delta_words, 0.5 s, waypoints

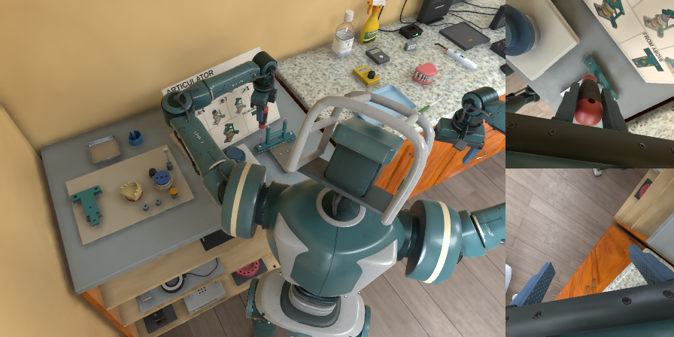R 556 831 673, 0 100 0, -97 0 25, 110. L 36 917 922, -2 100 0, 33 0 95, 31. Base. Camera 1119, 0 80 60, 100 -1 0

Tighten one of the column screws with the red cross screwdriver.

R right 0 L down 9 cw 30 close 9 B500500500
